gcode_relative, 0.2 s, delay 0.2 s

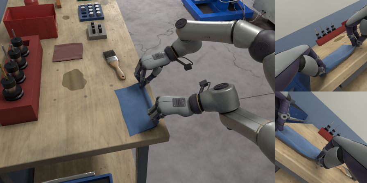R 598 -498 933, 34 13 -93, 83 43 36, 0, tips 17 45 137, 23 57 139, 5 54 137, -12 52 134. L 518 -333 935, 42 -9 -90, -89 -21 -40, 0, tips 17 -43 138, 23 -57 139, 6 -55 138, -12 -53 134. Camera 475 243 1607, 14 -71 -69, -98 -20 1

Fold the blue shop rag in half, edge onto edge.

T1 G91 G1 X16.9 Y11.1 Z25.8 A0.1 B-1.2 C-0.2 S0.0
T2 G91 G1 X16.9 Y10.8 Z26.1 A0.3 B-1.3 C1.2 S0.0
